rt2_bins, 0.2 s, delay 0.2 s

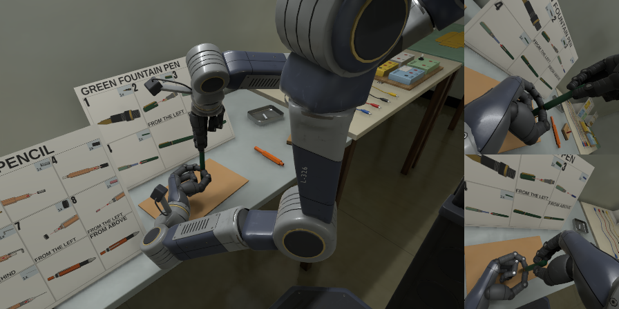R 412 164 176, -9 11 -99, 80 -59 -13, 3, tips 16 37 124, 24 54 125, 7 57 125, -10 41 57, -22 41 51. L 408 159 98, 3 -100 5, -99 -3 11, 0, tips 18 -35 106, 19 -55 108, 6 -45 63, -10 -43 57, -20 -38 54. Base. Camera -101 520 611, 60 -53 -60, -66 -75 0

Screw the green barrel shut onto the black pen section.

0 128 128 128 129 127 127 255 127 125 128 128 129 128 128 129 128 128 128 128 128 128 128 128 128 128 128 128 128 255 128 128 128 128 128 128 128 128 128 128 128 128 128 128 128 128 128 128
